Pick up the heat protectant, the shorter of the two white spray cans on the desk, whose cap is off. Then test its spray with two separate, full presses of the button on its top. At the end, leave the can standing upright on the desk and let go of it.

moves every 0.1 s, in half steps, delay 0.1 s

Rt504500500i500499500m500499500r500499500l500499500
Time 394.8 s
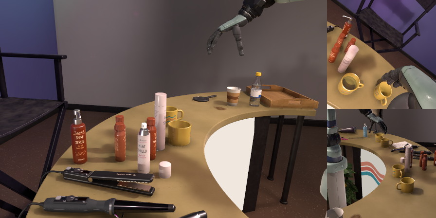C517 R562514495499600499402499518096t515488623i521606624m504606625r487607622l472604602e660456428

Rt521512500m500485500r500490501l500489505
Rt520513500i501489503m500482501r499482503l499487506
Rt516511499i500486503m500482500r500482502l500485505
Rt509504499m500484500r500485500l500490503
Ri500493500r500491499l501494501
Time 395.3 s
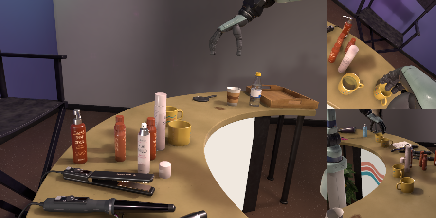C517 R562514495499600499402499518071t538501623i521591627m504582626r487585623l472587609e660456428

Rt504500500i500495500r500493498l501495500
Rt505500499i500494500r500495498l501497500
Rt509500498i500493500
Rt512500496
Rt513501496i500496499
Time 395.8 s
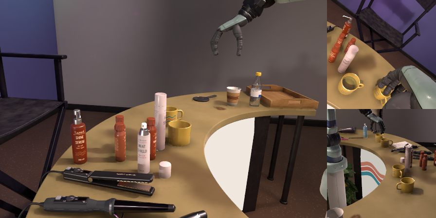C517 R562514495499600499402499518064t549501621i521583627m504578626r487578621l473583609e660456428

Rt513501495i500496499
Rt513501495
Rt513501495i500497499
Rt512502494
R498500500t512502493
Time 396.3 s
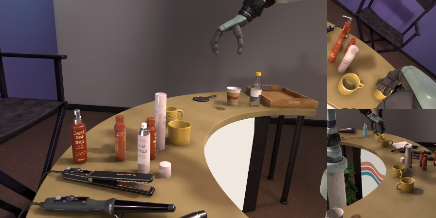C517 R562514495499600499402499518060t569503613i521578626m504578626r487578621l473583609e660456428

R487502494496502504500t512503493
R456508481485504508500t512503493
R410518458470510517500t511503492
R363528433455516523500t511503491
R325536404437524527500t510504491e421512546
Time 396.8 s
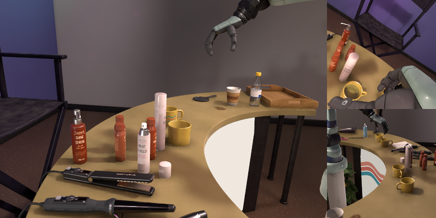C517 R550516489491599486403494523055t587507601i521577625m504578626r487578621l473583609e655457432

R300544381423530528500t510504491e401520543
R288550362411536524500t509504491e383528537
R291558350405540518500t509504490e376536529
R306566348404542512500t508504490e376542514
R329572352407542504500t508505489e381544501
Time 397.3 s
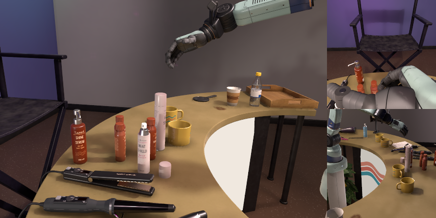C517 R508525460468572438412502548049t602513586i521577625m504578626r487578621l473583609e632463439

R358572368418540497500t507505489e394544490
R393564392434534495500t507505489e415538487
R428550422453526493500t506505489e441530485
R459530455472516497500e467518490
hold
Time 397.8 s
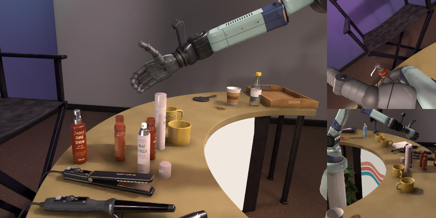C517 R486536438454541421425529559041t612521569i521577625m504578626r487578621l473583609e615470437

hold
hold
hold
R496514485497500508500
R491528471494500515500
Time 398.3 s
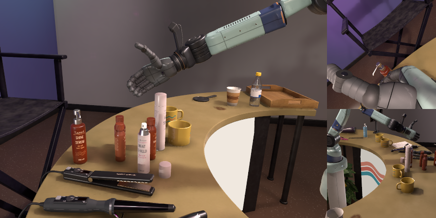C517 R485537436453539421425529559041t613521568i521577625m504578626r487578621l473583609e615470437

R487544454491500523500
R486554444489500529500
R485566436488500535500e453536521
R485580436486500539500
R486594442487502541500
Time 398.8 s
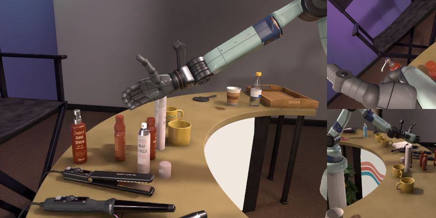C517 R482547425448523418419518556041t613522568i521577625m504578626r487578621l473583609e608476443

R491608457488502539500
R495612473490504533500
R502610484491502527500
R503596490494502521500
R503584492494500517500
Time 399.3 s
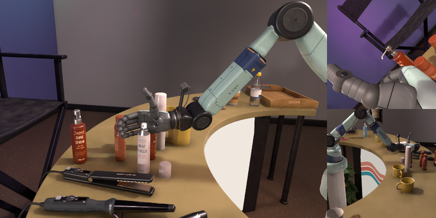C517 R481568419444505418418503557041t613522568i521577625m504578626r487578621l473583609e591492443

R501566490
R501550488497500508500
R499528490
hold
R500504498
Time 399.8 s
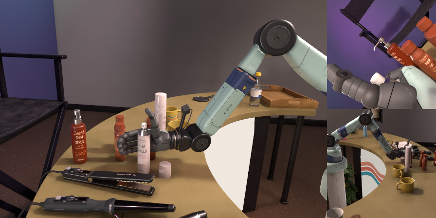C517 R481577417443500418418500557041t613522568i521577625m504578626r487578621l473583609e584501444

hold
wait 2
Rt499506499i500493500m500493500r500492500
Rt494519504i501492501m499492502r498492503
Rt493521505i501483496m500483494r500483496
Ri501483496m501483494r500484495
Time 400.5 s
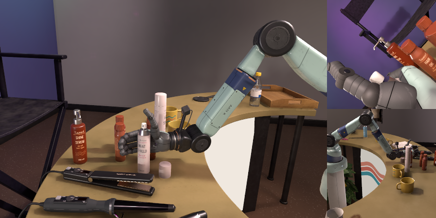C517 R481578417443500418418500557017t609536571i522568625m503569626r486569622l472583609e584501444

Ri500483495m501484493r501484494
Ri498484493m501485492r502485493
Ri498485492m501486491r502486492
Ri498485491m500487490r502486491
Ri498487490m500488489r502487490
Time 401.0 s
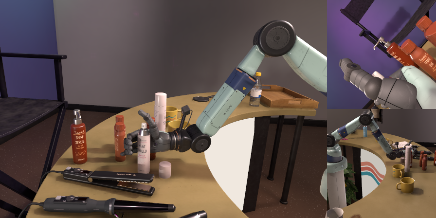C517 R481578417443500418418500557000t606543573i520541614m505544612r489544610l472583609e584501444

Ri499491492m498489489r502488489
Ri499495494m501490488r502489489
Ri500497495m501491487r501490488
Ri500498495m501492488r501491487
Ri500498495m500496490r501493488
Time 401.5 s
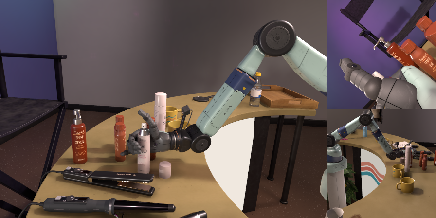C517 R481578417443500418418500557000t606544573i519531603m505528593r492527592l473583609e584501444

Ri500500496m500500494r500499493
Ri500499495m500500494r500499493
Ri500499495m500501494r500500494
Ri500499495m500501494r500500493
Ri500499495m500502495r500501494
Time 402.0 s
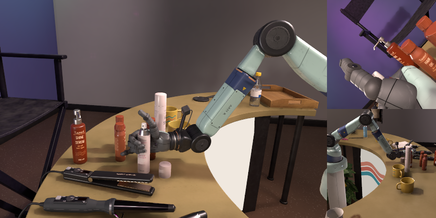C517 R481578417443500418418500557000t606544573i519530595m505528581r492524578l473583609e584501444

Ri500500495m500502495r500501495
Ri500500495m500502495r500502495
Ri500500495m500502495r500502495
Ri500500495m500502495r500502495
Ri500500495m501502494r499502494
Ri500501495
